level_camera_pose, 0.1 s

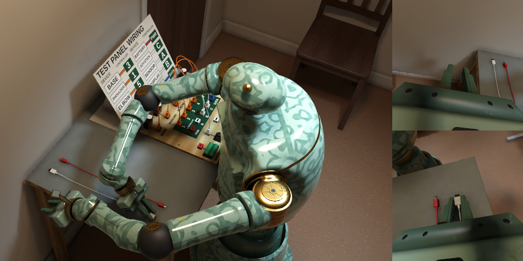R -31 1411 823, 63 73 -28, -41 0 -91, 15. L -352 1330 783, -75 57 35, 44 3 90, 23. Base. Camera 1433, 7 76 65, 100 -9 0
R492853456563573472459500409015 L412833446425557535544503590023 B500500500

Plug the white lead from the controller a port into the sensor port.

R496850454549583474459496409000 L414834451426557535544503590023
